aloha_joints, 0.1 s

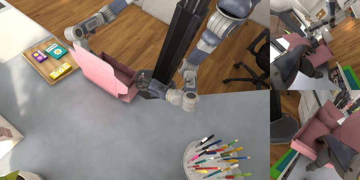R joints 49 43 -61 77 69 -98 -82, 449 -216 773, -1 -10 -99, -14 99 -10, 96, tips 15 -12 123, 21 106 124, 4 107 125, -13 107 121, -28 104 102. L joints -12 10 35 98 67 -109 -79, 388 101 843, 9 -53 -84, -13 83 -54, 85, tips 15 2 124, 21 -90 125, 4 -106 125, -13 -96 121, -27 -91 108. Torso joints 530. Base. Camera 807 282 1554, -45 -26 -86, -65 75 11
[-0.218, 0.177, 0.615, 1.717, 1.175, -1.909, -1.382, 0.89, 0.015, 0.002, 0.124, 0.021, -0.090, 0.125, 0.004, -0.106, 0.125, -0.013, -0.096, 0.121, -0.027, -0.091, 0.108, 0.860, 0.757, -1.070, 1.348, 1.211, -1.707, -1.429, 1.00, 0.015, -0.012, 0.123, 0.021, 0.106, 0.124, 0.004, 0.107, 0.125, -0.013, 0.107, 0.121, -0.028, 0.104, 0.102, 0.530, 0.000, 0.000, 0.000]

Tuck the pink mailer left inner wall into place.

[-0.151, 0.230, 0.636, 1.670, 1.194, -2.004, -1.399, 0.74, 0.015, -0.011, 0.124, 0.021, -0.083, 0.125, 0.004, -0.105, 0.125, -0.013, -0.084, 0.121, -0.028, -0.085, 0.109, 0.848, 0.758, -1.093, 1.337, 1.172, -1.698, -1.414, 1.00, 0.015, -0.012, 0.123, 0.021, 0.106, 0.124, 0.004, 0.103, 0.127, -0.013, 0.107, 0.121, -0.028, 0.104, 0.102, 0.529, 0.000, 0.000, 0.000]
